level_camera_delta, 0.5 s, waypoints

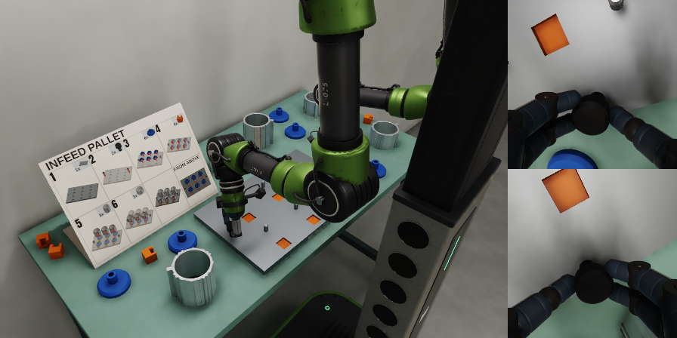R 232 805 1051, -7 98 18, -38 -19 90, 23, tips 0 -21 144, 12 19 146, -12 19 146. L -59 804 766, -5 98 18, 26 19 -95, 23, tips 0 21 144, 12 -18 146, -12 -19 146. Base. Camera 864, 0 62 78, 100 0 0

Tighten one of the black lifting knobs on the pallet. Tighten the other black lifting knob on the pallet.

R499499500500653502485t500515495i500492498m500491498 L496501499498655501485t500485495i500509498m500509497 B500500500
